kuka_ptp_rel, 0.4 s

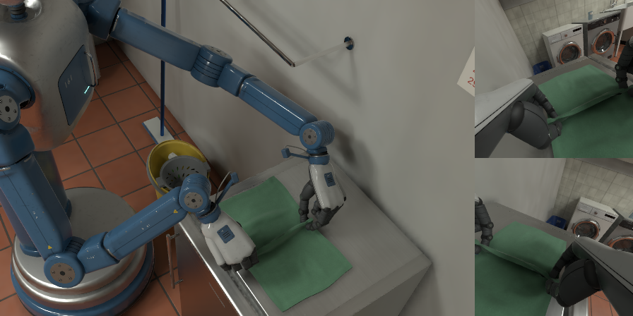R joints 22 20 -16 113 1 -97 67, 762 -270 869, 21 22 -95, 72 -70 0, 0, tips 23 55 173, 23 81 174, 9 62 97, -14 57 88, -30 57 78. L joints 68 5 -61 45 80 -58 -11, 917 -111 868, -22 -22 -95, -72 69 0, 0, tips 23 -56 172, 23 -80 174, 9 -62 98, -14 -57 87, -30 -57 78. Torso joints 363. Camera 845 -1044 2176, -11 65 -75, 98 22 4

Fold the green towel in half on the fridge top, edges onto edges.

R: PTP_REL {A1 -0.08, A2 -0.03, A3 -0.02, A4 -0.25, A5 -0.05, A6 0.29, A7 0.02}
R: SET_thumb({thumb_x -1.1, thumb_y -10.8, thumb_z 4.4})
R: SET_index({index_x -1.4, index_y 10.9, index_z 4.7})
R: SET_middle({middle_x 0.3, middle_y 0.0, middle_z -5.8})
R: SET_ring({ring_x 0.3, ring_y 1.6, ring_z -4.8})
R: SET_little({little_x -0.8, little_y 1.7, little_z -4.5})
L: PTP_REL {A1 -0.16, A2 -0.19, A3 0.08, A4 -0.49, A5 0.04, A6 0.16, A7 -0.43}
L: SET_thumb({thumb_x -0.7, thumb_y 10.1, thumb_z 4.5})
L: SET_index({index_x -1.6, index_y -9.2, index_z 4.9})
L: SET_middle({middle_x 0.1, middle_y -0.3, middle_z -3.3})
L: SET_ring({ring_x 0.3, ring_y -1.6, ring_z -5.0})
L: SET_little({little_x -0.8, little_y -1.0, little_z -2.5})
